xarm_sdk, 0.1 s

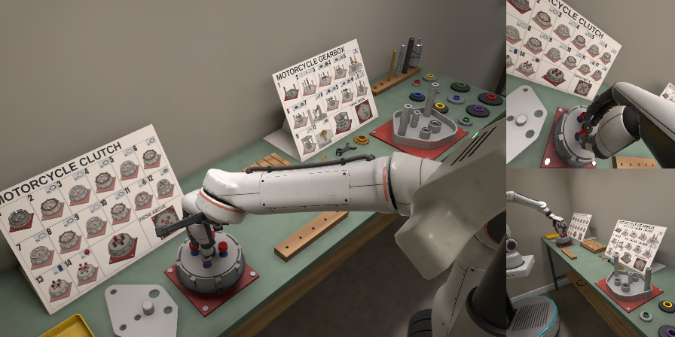R 457 327 980, 0 0 -100, 100 4 0, 28, tips 21 41 177, 33 91 178, 9 91 178, -14 58 93, -30 55 84. Base. Camera -198 437 1727, 74 -26 -63, -34 -94 -1
arm.set_servo_cartesian([457.0, 327.4, 979.8, -179.9, 0.2, 92.0])
arm.set_gripper_position(177)
arm.move_thumb(21.1, 41.5, 176.5)
arm.move_index(33.4, 91.4, 177.6)
arm.move_middle(8.8, 91.0, 177.9)
arm.move_ring(-13.8, 57.5, 93.1)
arm.move_little(-30.0, 55.1, 84.5)
base.move(0.0, 0.0, 0.0)

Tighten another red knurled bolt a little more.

arm.set_servo_cartesian([460.1, 328.7, 980.4, -180.0, -0.2, 101.0])
arm.set_gripper_position(179)
arm.move_thumb(20.8, 41.5, 176.6)
arm.move_index(34.2, 91.7, 177.6)
arm.move_ring(-13.9, 57.8, 92.9)
arm.move_little(-29.5, 55.2, 84.5)
base.move(0.0, -0.1, 0.0)
